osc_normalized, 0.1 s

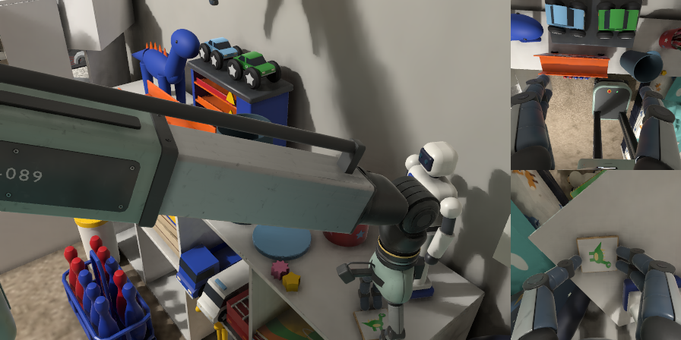R 620 -355 19, 0 1 -100, 51 86 1, 49, tips 0 -29 145, 12 37 146, -12 37 146. L 649 231 424, 0 0 -100, 0 -100 0, 126, tips 0 75 145, 12 -74 147, -12 -74 147. Camera 157 -620 650, 50 66 -56, 80 -61 1

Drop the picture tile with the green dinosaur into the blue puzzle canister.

[0.000, 0.000, 0.000, 0.000, 0.000, 0.000, 0.35, 0.000, 0.010, 0.001, 0.000, -0.008, 0.000, 0.000, -0.011, 0.000, 0.000, 0.000, 0.000, 0.000, 0.000, 0.000, -1.00, 0.000, 0.000, 0.000, 0.000, 0.000, 0.000, 0.000, 0.000, 0.000]
